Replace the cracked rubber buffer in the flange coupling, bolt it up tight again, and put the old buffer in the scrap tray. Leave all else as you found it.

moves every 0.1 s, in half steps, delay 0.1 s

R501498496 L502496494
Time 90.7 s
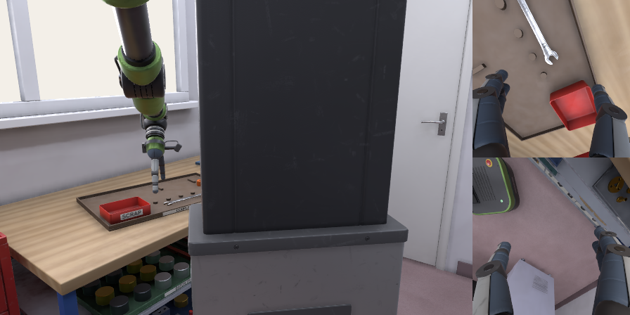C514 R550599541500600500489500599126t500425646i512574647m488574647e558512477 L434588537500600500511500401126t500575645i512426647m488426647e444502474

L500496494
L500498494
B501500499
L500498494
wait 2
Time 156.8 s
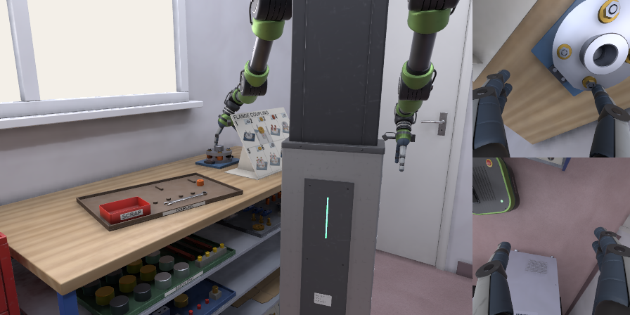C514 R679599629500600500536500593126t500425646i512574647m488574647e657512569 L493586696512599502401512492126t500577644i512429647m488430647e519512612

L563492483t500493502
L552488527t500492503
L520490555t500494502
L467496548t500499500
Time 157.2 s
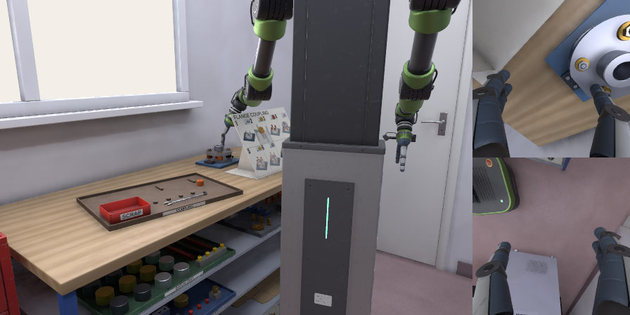C514 R680599628500600500536500593126t500425646i512574647m488574647e657512569 L501585698512599501401512492124t500570646i512429647m488430647e522511614

L431504518t500501500
L440506485
L477504470t500501500
L510500458
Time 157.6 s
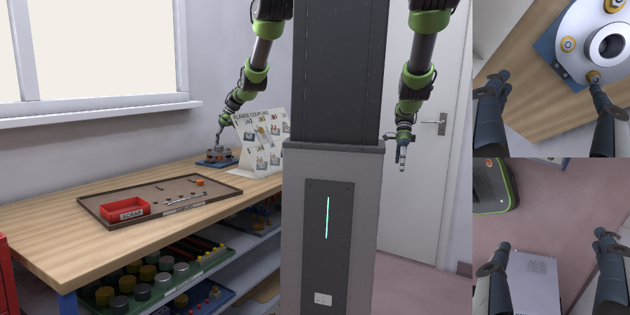C514 R679599629500600500536500593126t500425646i512574647m488574647e657513569 L492586700512599501401512492125t500572646i512429647m488430647e517508617

L528498453
L546494462
L561492482t500493502
L551488525t500492503
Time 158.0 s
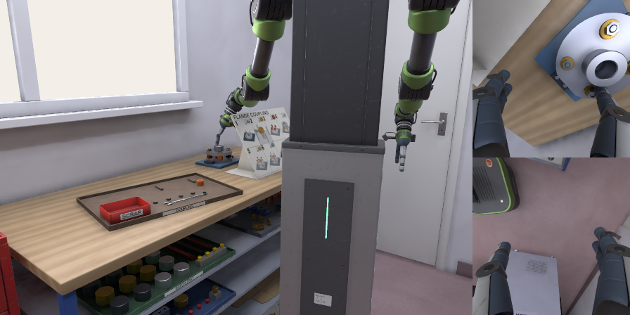C514 R679599628500600500536500593126t500425646i512574647m488574647e657512569 L497586694512599501401512492126t500575644i512429647m488430647e521516609

L520488555t500493502
L469496549t500499501
L431502518t500501500
L441508486
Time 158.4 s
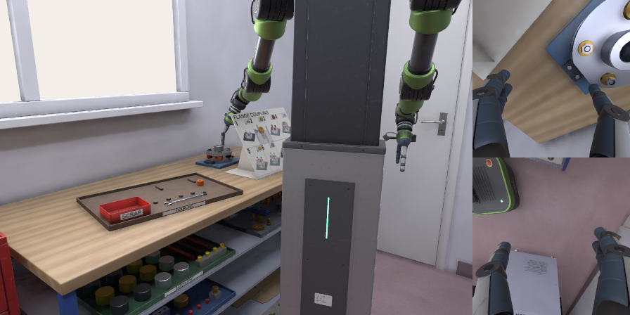C514 R680599629500600499536501593126t500425646i512574647m488574647e657512569 L496586701512599501401512492124t500571646i512429647m488430647e519505619

L477504470
L510500458
L526496452
L546494462
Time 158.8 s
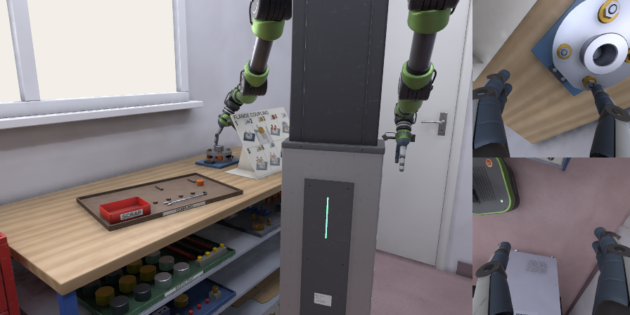C514 R679599629500600500536500593126t500425646i512574647m488574647e657512569 L493586696512599502401512492126t500577644i512429647m488430647e519512612

L565492480t500494502
L563486507t500492503
L546484525t500494502
L524486524t500499501
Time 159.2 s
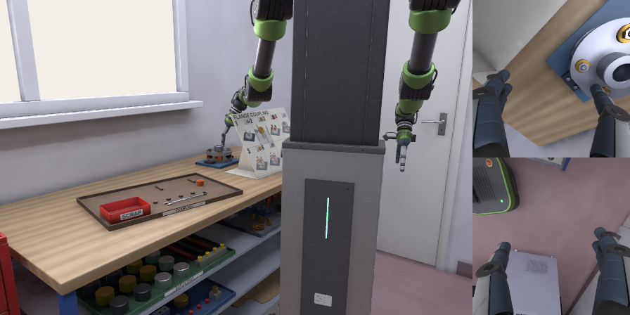C514 R680599628500600500536500593126t500425646i512574647m488574647e657512569 L503585696512599501401512492124t500571646i512429647m488430647e523514611

Lt500501500
L503496502
hold
hold
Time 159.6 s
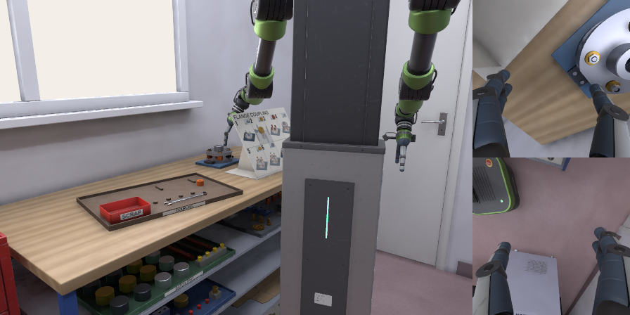C514 R679599629500600500536500593126t500425646i512574647m488574647e657512569 L504584698512599501401512492125t500571646i512429647m488430647e523512613

hold
hold
hold
hold
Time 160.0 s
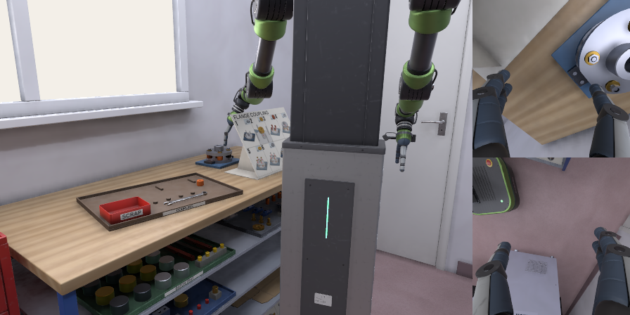C514 R679599629500600500536500593126t500425646i512574647m488574647e657512569 L504584698512599501401512492125t500571646i512429647m488430647e523512613

hold
L489498512
L473500525
L441504522
L420510503
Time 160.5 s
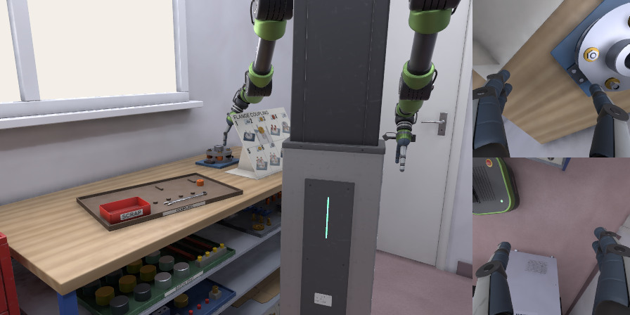C514 R679599628500600500536500593126t500425646i512574647m488574647e657512569 L501584701512599501401512492125t500571646i512429647m488430647e521507618

L439510482
L477506470
L511500459
L525496454
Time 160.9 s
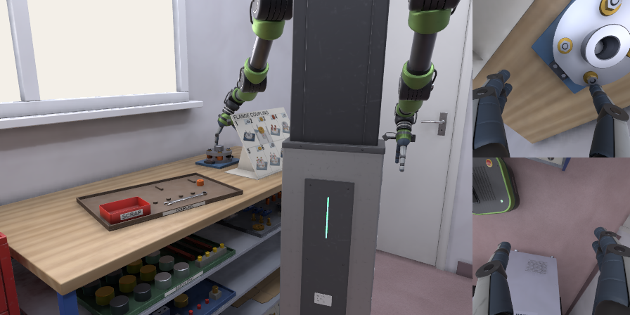C514 R679599629500600500536500593126t500425646i512574647m488574647e657512569 L492586699512599501401512492126t500573646i512429647m488430647e518510615

L546494462
L563492480t500494502
L554488523t500492503
L523488555t500492503
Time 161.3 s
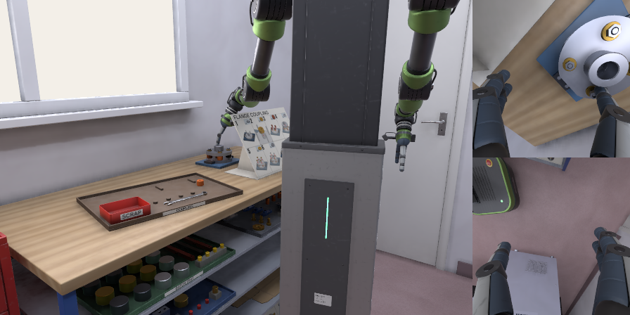C514 R679599628500600500536500593126t500425646i512574647m488574647e657512569 L499585694512599502401512492126t500574645i512429647m488430647e522515610

L467494550t500498501
L430504520t500501500
L439508487t500502499
L476504468
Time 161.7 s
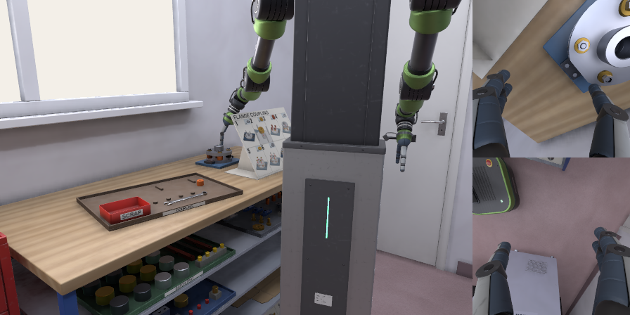C514 R680599629500600499536501593126t500425646i512574647m488574647e657512569 L494585701512599501401512492125t500571646i512429647m488430647e518506618

L509500455
L526496452
L546494462
L562492485t500494503
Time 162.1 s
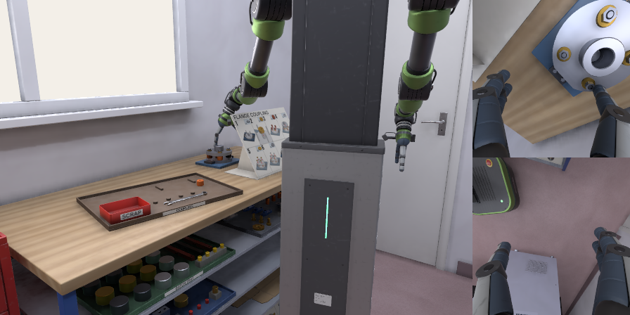C514 R679599629500600500536500593126t500425646i512574647m488574647e657512569 L494585695512599501401512492126t500577643i512429647m488430647e519515610

L552490527t500493503
L520490555t500494502
L467496548t500499500
L430502517
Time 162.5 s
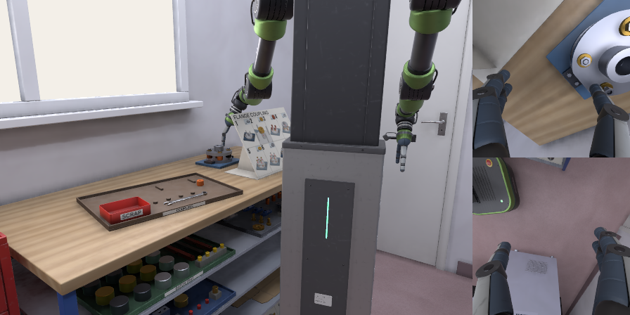C514 R680599628500600500536500593126t500425646i512574647m488574647e657512569 L501584700512599501401512492124t500570646i512429647m488430647e521507617

L440506485
L477504470t500501500
L510500458
L526498455t500501500
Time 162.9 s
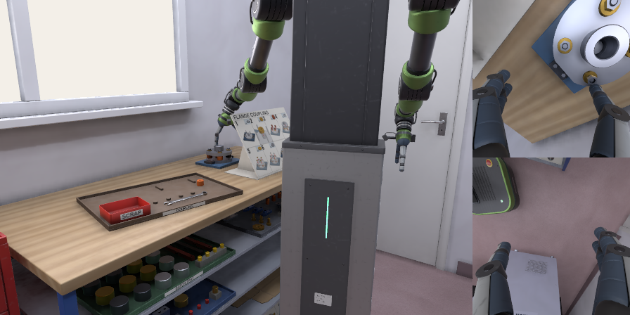C514 R679599629500600500536500593126t500425646i512574647m488574647e657513569 L492586699512599501401512492126t500572645i512429647m488430647e518510615

L546494462
L561492482t500494502
L552488524t500491503
L521490554t500492503
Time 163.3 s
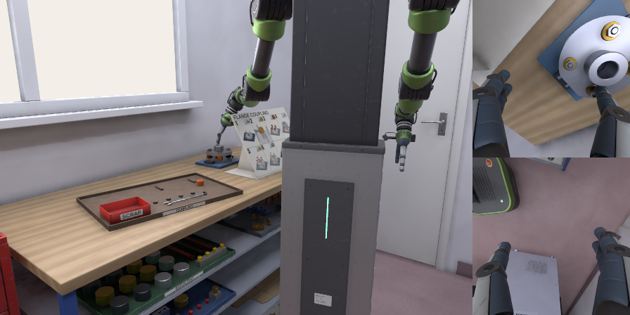C514 R679599628500600500536500593126t500425646i512574647m488574647e657512569 L499585694512599502401512492126t500574645i512429647m488430647e522515610

L469496549t500499501
L431504518t500501500
L440508485t500502499
L476504468
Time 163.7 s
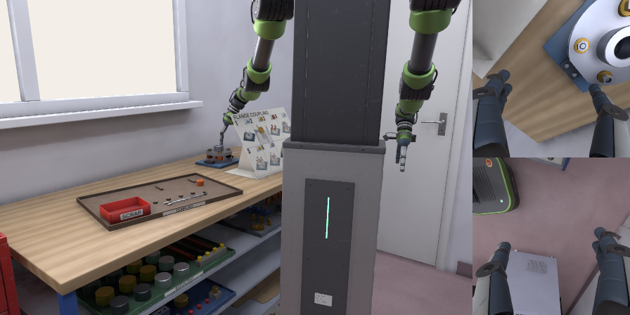C514 R680599629500600499536501593126t500425646i512574647m488574647e657512569 L494585701512599501401512492125t500571646i512429647m488430647e518506618

L510500458
L526496455
L546494462
L561492482t500494503
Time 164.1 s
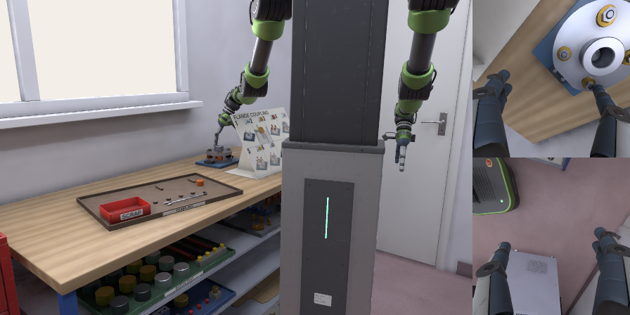C514 R679599629500600500536500593126t500425646i512574647m488574647e657512569 L494585695512599501401512492126t500578643i512429647m488430647e519515610

L550490523t500492504
L518490554t500493503
L464496548t500499500
L429502519t500501499
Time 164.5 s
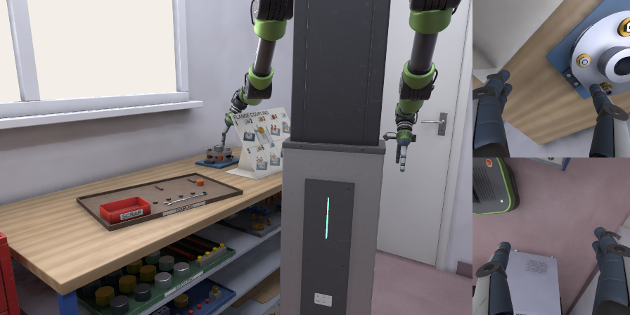C514 R680599628500600500536500593126t500425646i512574647m488574647e657512569 L501584699512599501401512492124t500570647i512429647m488430647e521508617

L440508485t500502499
L477504470
L511500459
L526496455
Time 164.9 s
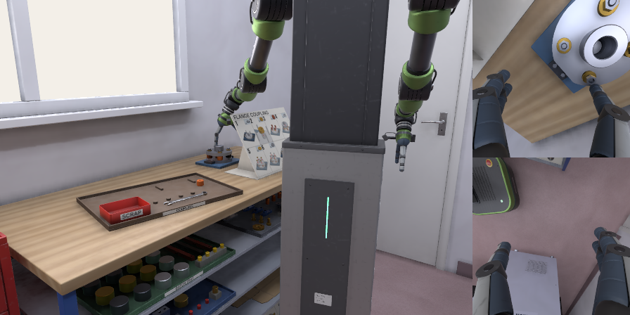C514 R679599629500600500536500593126t500425646i512574647m488574647e657513569 L492586699512599501401513492126t500572646i512429647m488430647e518510614

L546494462
L561492482t500495502
L552490524t500493503
L518490554t500495502
